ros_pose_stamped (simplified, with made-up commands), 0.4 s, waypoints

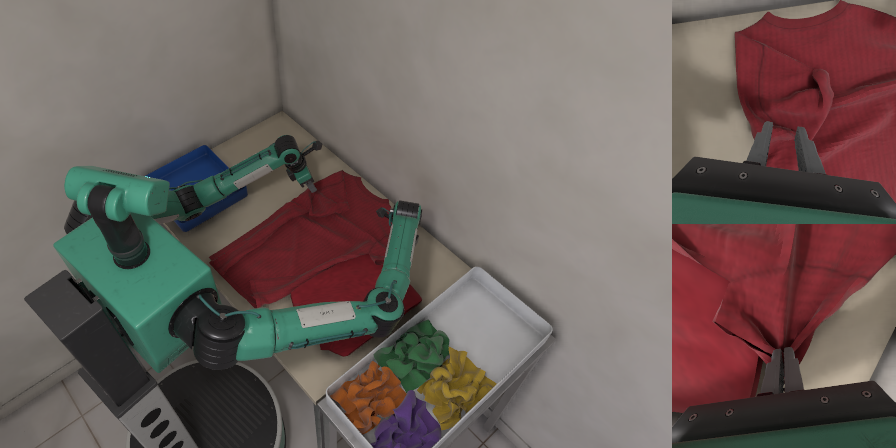R 741 -278 64, 0 0 -100, 98 20 0, 3. L 738 119 106, 31 -16 -94, -47 -88 0, 29. Base. Camera -163 -810 1543, 46 41 -79, 67 -74 0
right_pose: {position: {x: 0.7409, y: -0.2776, z: 0.0643}, orientation: {x: 0.632, y: 0.775, z: 0.001, w: 0.000}}
right_gripper: {position: 0.0029}
left_pose: {position: {x: 0.7384, y: 0.1188, z: 0.1059}, orientation: {x: 0.955, y: -0.240, z: 0.171, w: 0.043}}
left_gripper: {position: 0.0295}
base: {forward: 0.0000, left: 0.0000, turn_left: 0.000}

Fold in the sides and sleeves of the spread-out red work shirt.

right_pose: {position: {x: 0.7406, y: -0.2775, z: 0.0642}, orientation: {x: 0.631, y: 0.776, z: 0.001, w: 0.000}}
right_gripper: {position: 0.0016}
left_pose: {position: {x: 0.7534, y: 0.0931, z: 0.0960}, orientation: {x: 0.964, y: -0.193, z: 0.177, w: 0.034}}
